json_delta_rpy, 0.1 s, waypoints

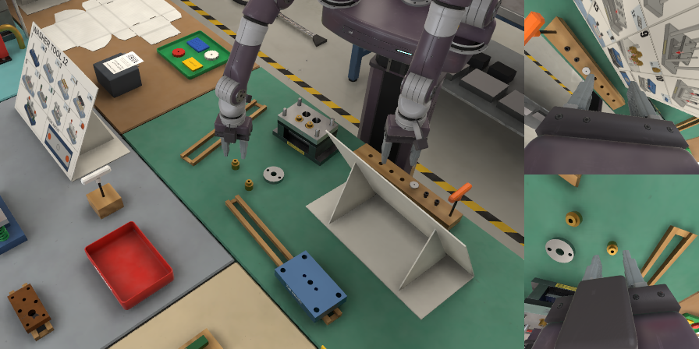R 532 -226 915, -1 1 -100, 39 -92 -1, 40. L 402 197 1034, 0 0 -100, 50 -86 0, 60. Base. Camera 1348 444 1974, -55 -39 -74, -58 82 0

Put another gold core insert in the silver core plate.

{"right": {"position": {"x": 0.7, "y": -0.8, "z": -4.5}, "rotation": {"roll": -0.2, "pitch": -0.5, "yaw": -0.1}}, "left": {"position": {"x": -0.6, "y": 0.6, "z": 0.0}}, "base": {"forward": 0.7, "left": 0.3, "turn_left": 0.0}}
